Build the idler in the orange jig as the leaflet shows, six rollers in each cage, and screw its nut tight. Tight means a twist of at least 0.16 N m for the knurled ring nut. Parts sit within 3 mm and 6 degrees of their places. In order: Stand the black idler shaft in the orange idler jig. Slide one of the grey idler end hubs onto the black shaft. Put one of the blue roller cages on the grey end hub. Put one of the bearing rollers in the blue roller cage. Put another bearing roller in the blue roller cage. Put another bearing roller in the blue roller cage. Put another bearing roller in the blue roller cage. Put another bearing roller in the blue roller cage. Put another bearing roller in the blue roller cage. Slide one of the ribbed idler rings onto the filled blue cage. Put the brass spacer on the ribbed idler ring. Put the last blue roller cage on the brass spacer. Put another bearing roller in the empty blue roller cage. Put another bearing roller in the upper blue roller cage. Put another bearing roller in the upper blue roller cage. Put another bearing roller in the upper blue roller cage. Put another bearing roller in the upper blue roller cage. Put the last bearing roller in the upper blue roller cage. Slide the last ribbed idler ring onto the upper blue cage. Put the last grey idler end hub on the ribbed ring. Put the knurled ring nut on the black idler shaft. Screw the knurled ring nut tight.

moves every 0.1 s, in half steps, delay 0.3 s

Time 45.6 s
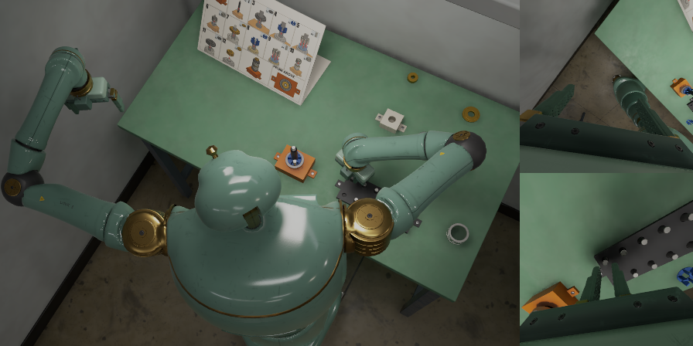C570 R533909392499600495567498426020e591814374 L367822415500600503600500501110e337792353

R498500500
hold
hold
hold
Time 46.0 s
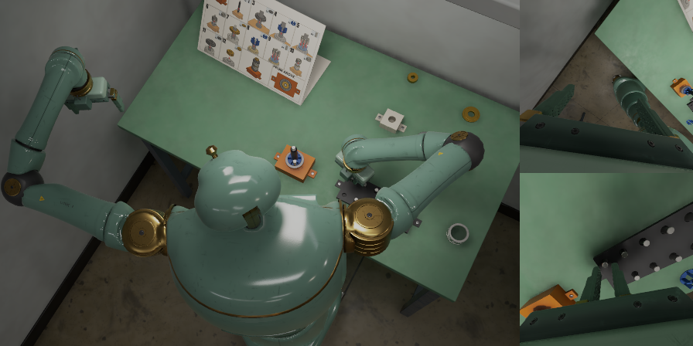C570 R533911392499600496567498426020e590815375 L367822415500600503600500501110e337792353

R498506498
R498512498
R498512500
R498510500
R498506498
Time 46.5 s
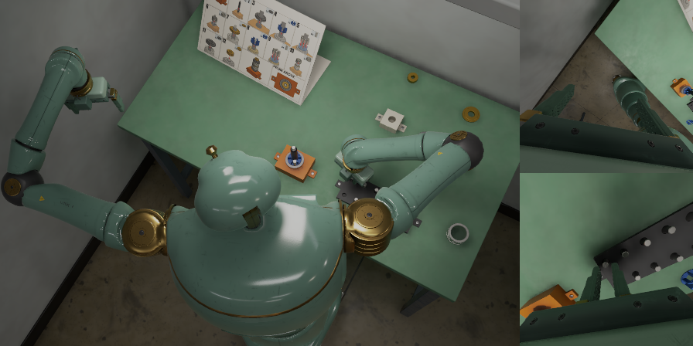C570 R533912392499600496567498426020e590816375 L367822415500600503600500501110e337792353

R498504498500500500480
hold
hold
hold
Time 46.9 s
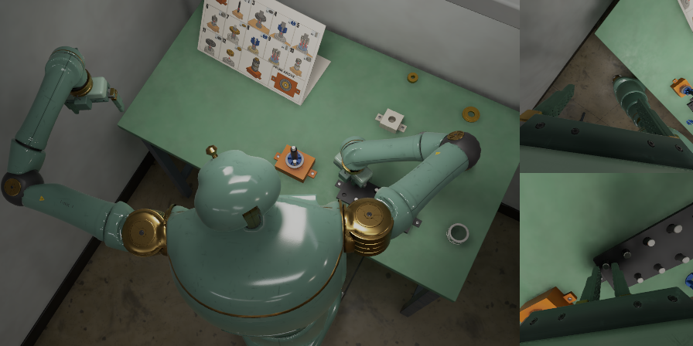C570 R532914392499600496567498426020e589817376 L367822415500600503600500501110e337792353

R500498500
R500488500
R498474500
R490460499
R478452499500504500500
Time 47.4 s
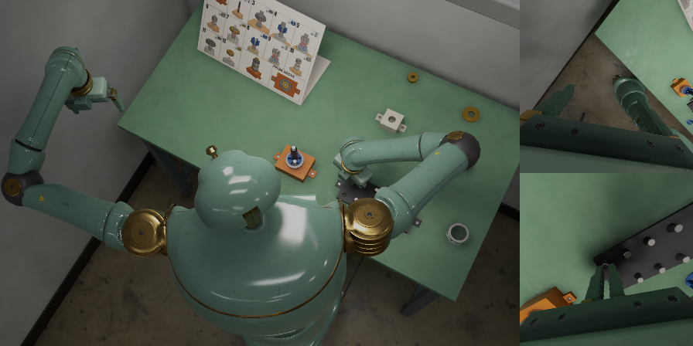C570 R532914392499600495567497426009e589817376 L367822415500600503600500501110e337792353

R454462499500514500500
R428476500500522500500
R404482503500528500500
R390482504500532500500e408506573
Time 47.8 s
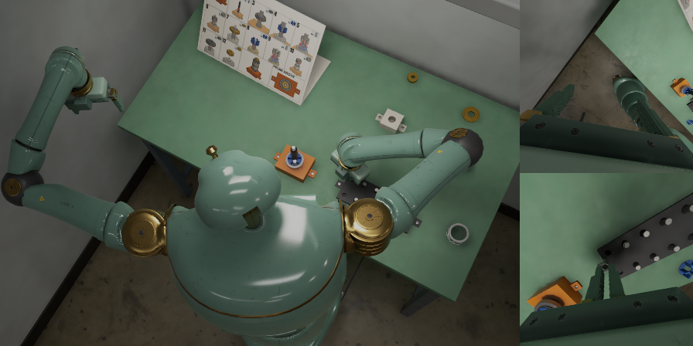C570 R529905392499600496565498424009e590814376 L367822415500600503600500501110e337792353

R384482501500534502500e396500570
R388480502500534502500e399502556
R398482504500532502500
R413486509500528502500
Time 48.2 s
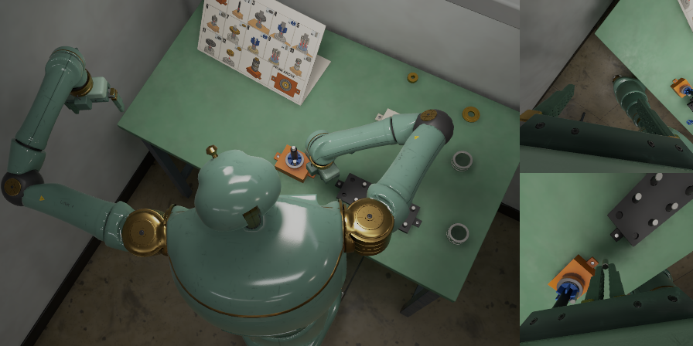C570 R507901393498600496547498412009e575815390 L367822415500600503600500501110e337792353

R434492526500524500500
R455498544500518500500
R480500543500514502500
R498500534500510502500
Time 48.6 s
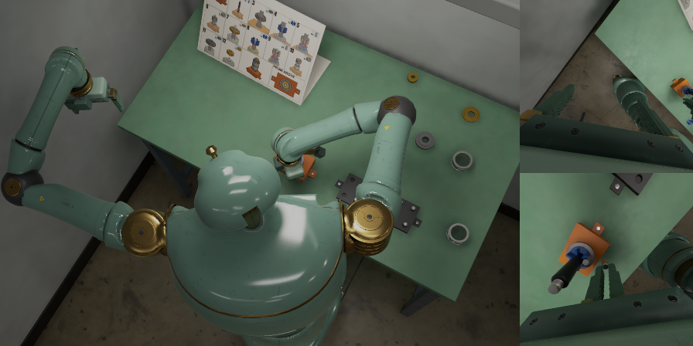C570 R486898394497600497525498403009e554815400 L366822415500600503600500501110e337792353

R511502525
R517504515
R516504509
R510506505
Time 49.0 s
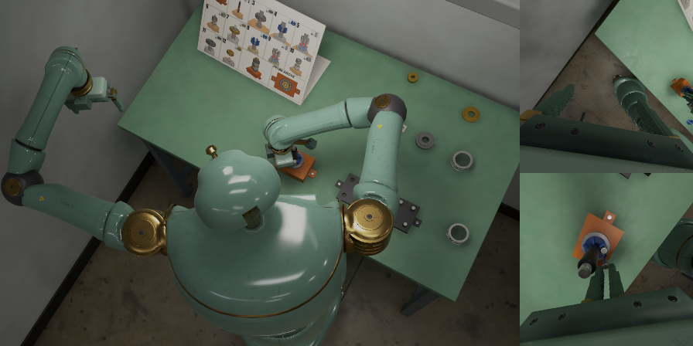C570 R482898403496600497516497401009e548815401 L367822415500600503600500501110e337792353

hold
R502500500
hold
hold
